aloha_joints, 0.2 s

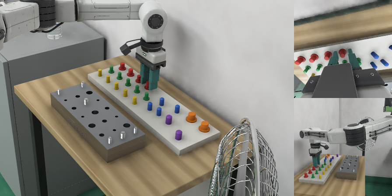R joints -48 77 87 74 -77 -89 -26, 883 79 841, 0 0 -100, 0 -100 0, 34. Torso joints 356. Base. Camera 120 -882 1560, 52 66 -54, 80 -59 5
[-0.845, 1.352, 1.524, 1.295, -1.349, -1.559, -0.447, 0.36, 0.356, 0.000, 0.000, 0.000]

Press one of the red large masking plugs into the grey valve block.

[-0.846, 1.360, 1.544, 1.297, -1.361, -1.542, -0.451, 0.36, 0.355, 0.000, 0.000, 0.000]
